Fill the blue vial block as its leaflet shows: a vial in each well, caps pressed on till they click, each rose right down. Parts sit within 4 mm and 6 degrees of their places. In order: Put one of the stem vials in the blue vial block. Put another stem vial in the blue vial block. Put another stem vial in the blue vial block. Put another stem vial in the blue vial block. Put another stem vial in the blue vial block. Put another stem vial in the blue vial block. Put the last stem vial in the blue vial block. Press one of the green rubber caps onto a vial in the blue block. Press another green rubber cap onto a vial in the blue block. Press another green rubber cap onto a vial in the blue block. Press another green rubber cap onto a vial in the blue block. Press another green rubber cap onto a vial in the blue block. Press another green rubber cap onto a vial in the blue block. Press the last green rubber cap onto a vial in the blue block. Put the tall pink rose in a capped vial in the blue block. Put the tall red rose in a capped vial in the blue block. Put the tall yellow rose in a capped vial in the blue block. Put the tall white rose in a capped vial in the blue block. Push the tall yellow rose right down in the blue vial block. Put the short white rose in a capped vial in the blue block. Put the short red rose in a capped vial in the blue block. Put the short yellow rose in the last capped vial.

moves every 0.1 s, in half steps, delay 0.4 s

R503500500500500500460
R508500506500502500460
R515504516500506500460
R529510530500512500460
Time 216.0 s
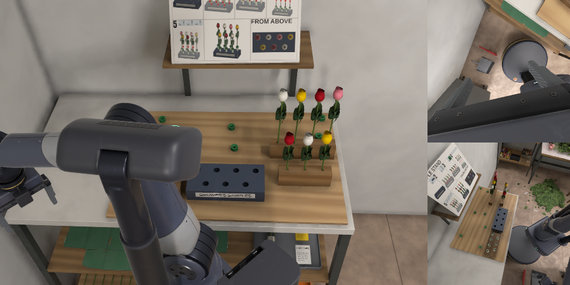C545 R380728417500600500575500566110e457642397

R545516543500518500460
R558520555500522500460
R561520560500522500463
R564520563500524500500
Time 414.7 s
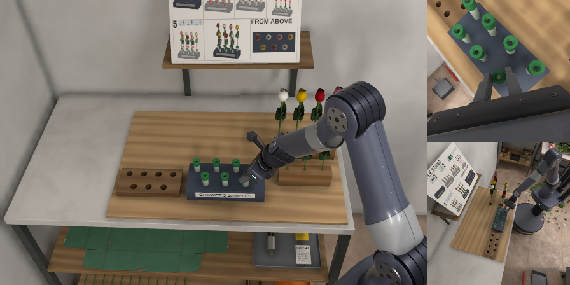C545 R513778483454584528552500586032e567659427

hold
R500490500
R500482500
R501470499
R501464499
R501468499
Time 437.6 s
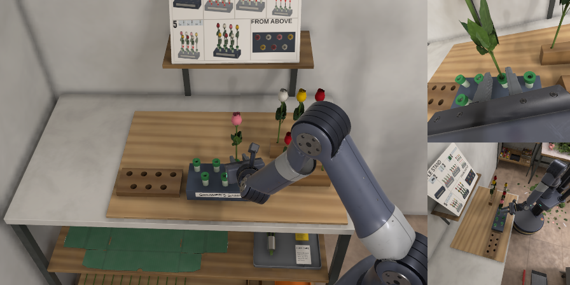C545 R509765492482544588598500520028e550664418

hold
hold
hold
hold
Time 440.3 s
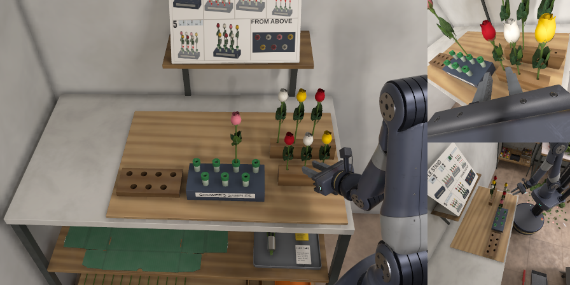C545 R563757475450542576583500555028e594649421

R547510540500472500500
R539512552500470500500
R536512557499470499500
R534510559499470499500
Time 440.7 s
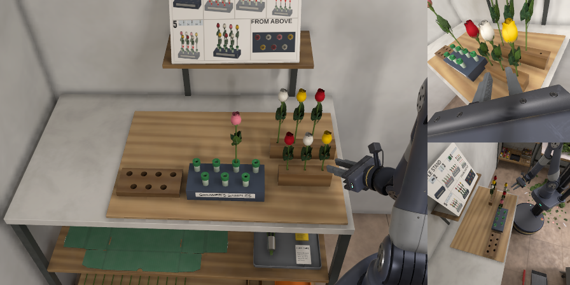C545 R580758477440542568575500566028e611650422

R532510559500470500500
R530512560501468499500
R520514561501470499500
R507516565500470500500
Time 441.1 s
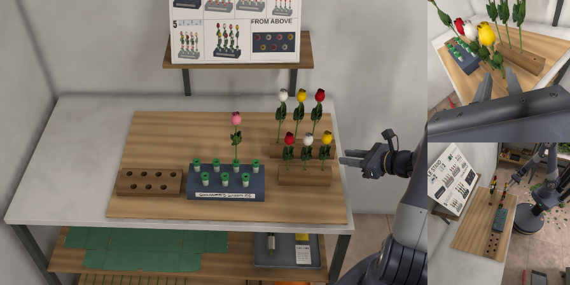C545 R589760488426542553558500581028e620656429

R490516568500470500500
R479516568501470501500
R471516565501472501500
R466516557500476500500
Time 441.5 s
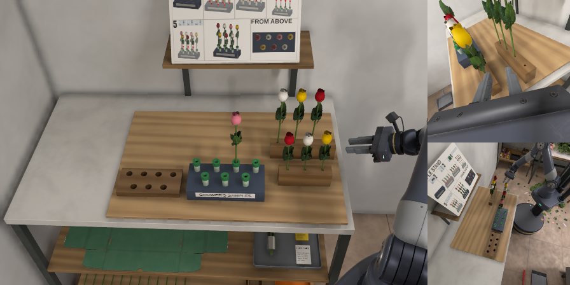C545 R595763501416543534538500593028e626666440

R457514545500484500500
R451512530501490501500
R456508515
R470504504501500499500
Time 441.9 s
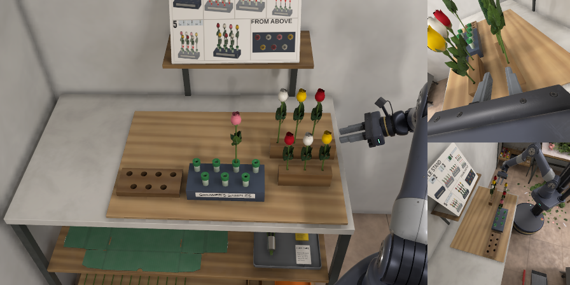C545 R591767516410542514515500599028e624681453

R486500500
R494498500
R499498499
hold
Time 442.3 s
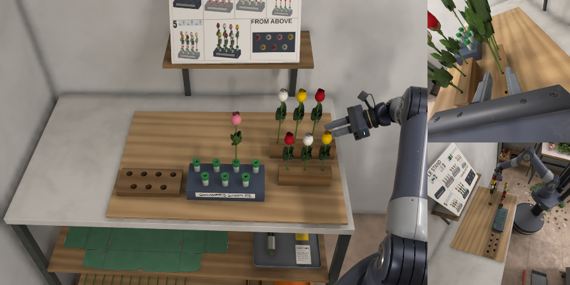C545 R581770523409542505506500600028e619688459

hold
hold
hold
R497498497
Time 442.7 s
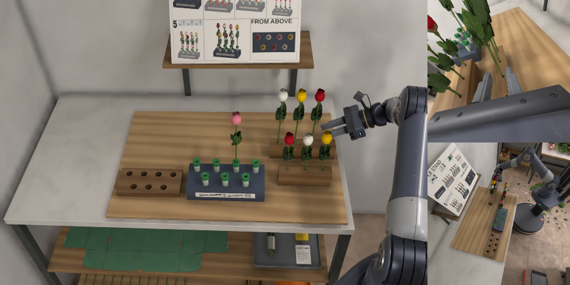C545 R579770523410542506506500600028e618688459

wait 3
R496498499
R489498500
R477500500
R472500500
R469498499
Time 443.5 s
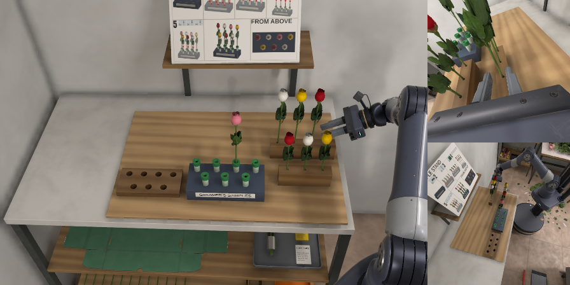C545 R579770523410542506506500600028e618688459

R469498499
R476498501
R484498501
hold
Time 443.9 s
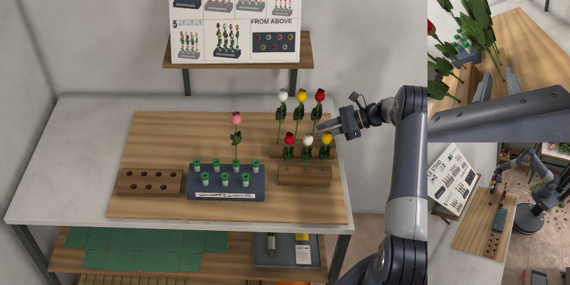C545 R575770523410542506506500600028e615687460

hold
hold
R499500499500500500472
hold
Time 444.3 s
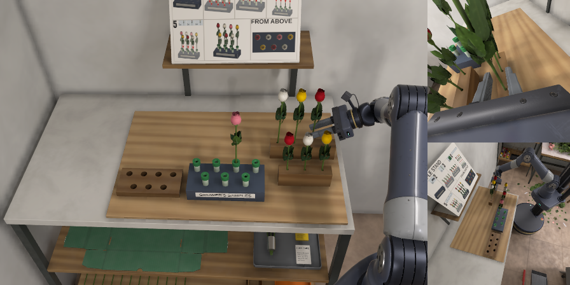C545 R570770524410542506506500600028e612687460

hold
R501498499
hold
hold
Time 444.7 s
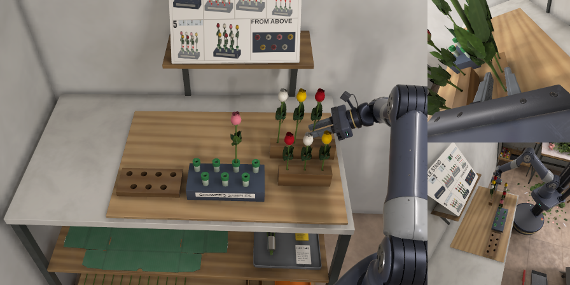C545 R569770524410542506506500600016e612687460

hold
hold
R501486499
R501472499
R501452496
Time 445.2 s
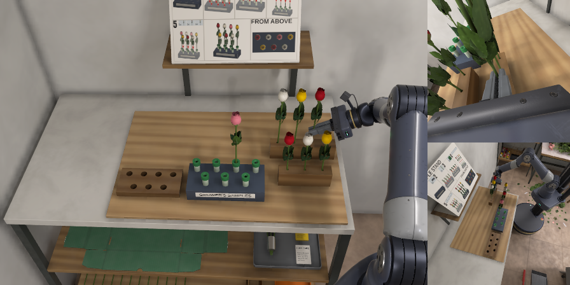C545 R569770524410542505506500600004e612687460

R501432496
R503422497
R504424496
R519438490500504500500
R531448484500506500500
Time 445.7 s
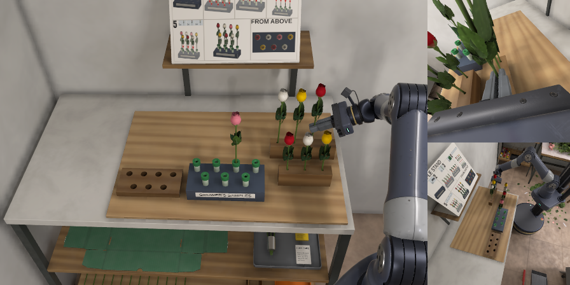C545 R569764524410542506506500600004e612683458

R547462477501510501500
R560472473501514501500
R566478467500514500500
R563480461499514499500
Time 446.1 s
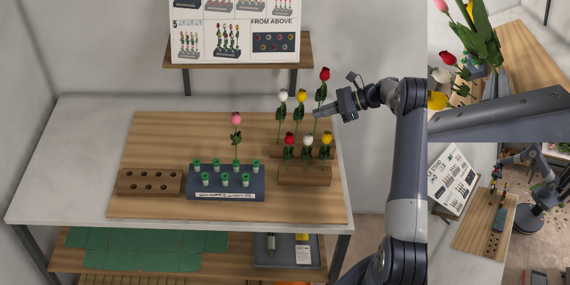C545 R571749523410543507508500600004e612674452

R553484454500518500500
R539488446500520500500
R522492437500522500500
R511496431500526500500
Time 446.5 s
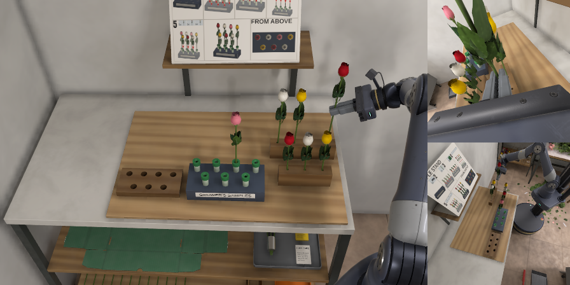C545 R584742518411542516517500599004e617667444

R497498431500528500500
R487498435499528499500
R477498442499528499500
R470500446500530500500
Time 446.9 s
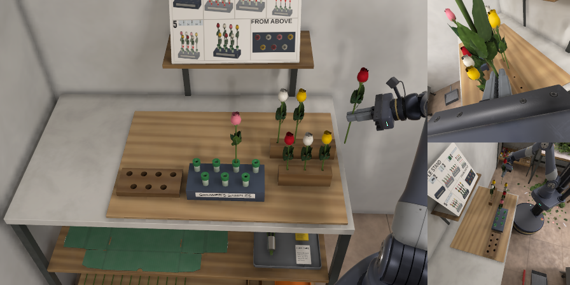C545 R593740506414542529532500595004e620658432

R467500446500530500500
R466498447500530500500
R461498454500528500500
R453498462500524500500
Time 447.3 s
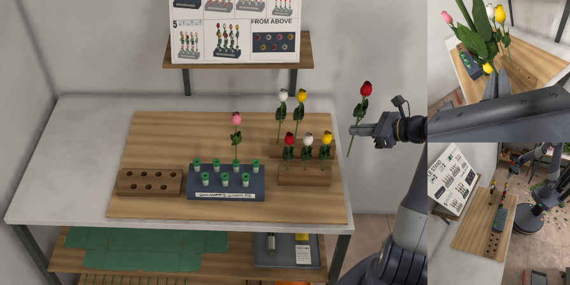C545 R591739492423542547552500585004e615648417

R442498478500520500500
R432500490500516500500
R426500499500512500500
R425498503500512500500
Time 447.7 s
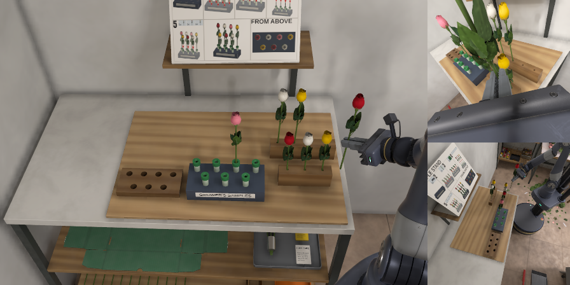C545 R583739481436542564570500571004e607642403

R425496503500512500500
R426498502500512500500
R425498503501512501500
R422498503500512503500
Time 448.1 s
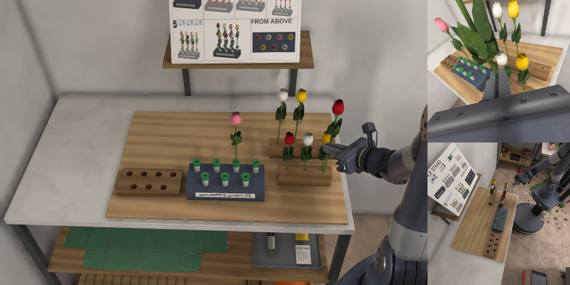C545 R569739478445542572579499561004e600641395

R425496503499512501500
R422496503500512500500
R425498503500512500500
R425498503500512500500
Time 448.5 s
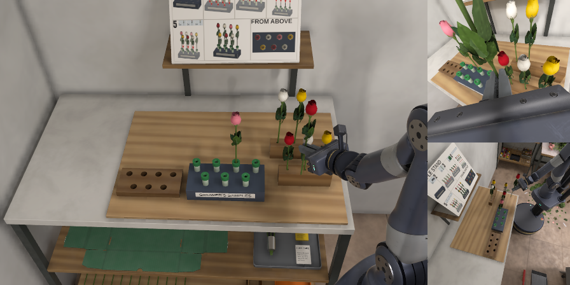C545 R552739478452542577584499554004e594641394

R425498503501512501500
R429498502500512503500
R426498504499512501500
R426498504500512500500
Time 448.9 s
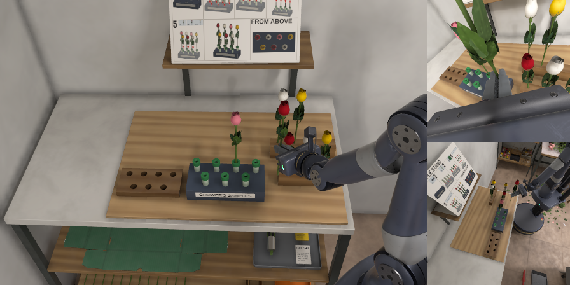C545 R535739478459542581589499546004e587642396

R426498504500512500500
R425496506500512500500
R429498513500510500500
R435502521500510500500
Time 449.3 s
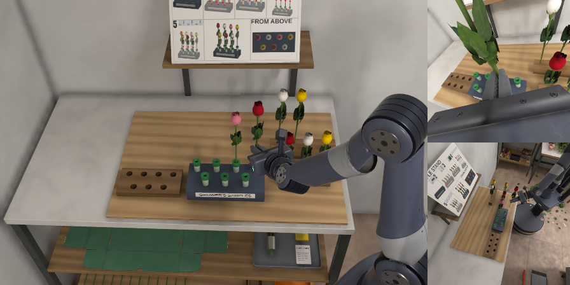C545 R518738478466542584593500537004e576644399

R434500530500508500500
R434496536501508501500
R436496540500508503500
R437500541499506501500
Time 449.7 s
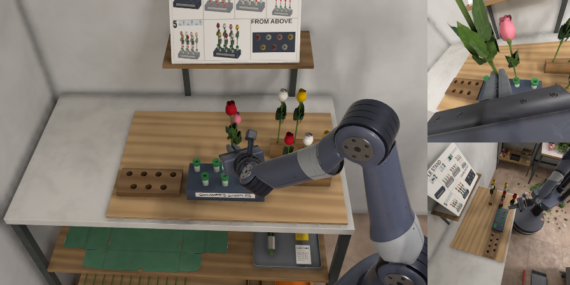C545 R502738479474542587596499529004e564649401

R445502550
R457504559499502499500
R469510557
R478518549499500501500
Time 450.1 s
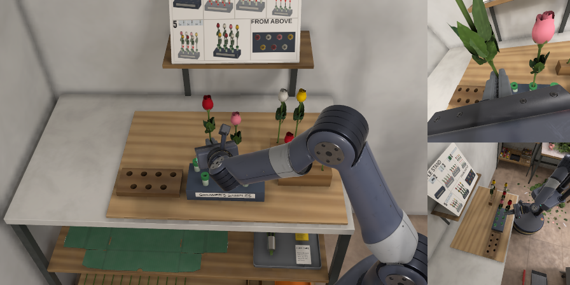C545 R485738488480543588598500522004e551658407

R491522528
R500518508
R503510500
hold
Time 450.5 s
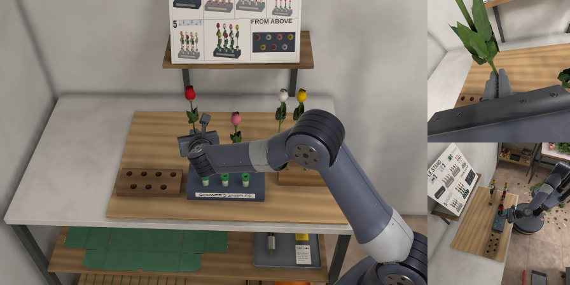C545 R476740498482544588598499520004e545664412

hold
hold
hold
hold
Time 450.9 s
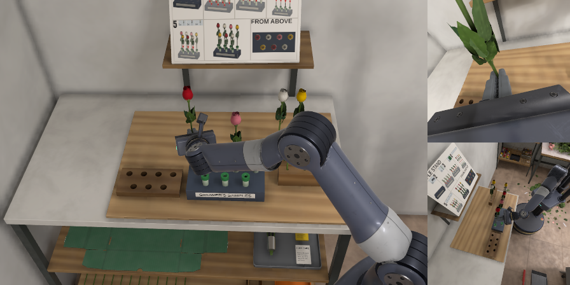C545 R474744502482544588598500520004e543668415

R504498499
R506498500
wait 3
R504502499
R506508500
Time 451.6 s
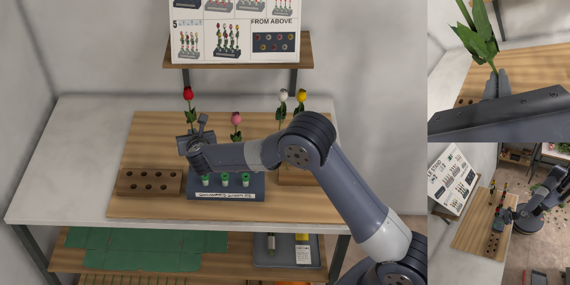C545 R475744502482544588598500520004e543668415

R506510500
R504510501
R503510500
R503512500
R503514500
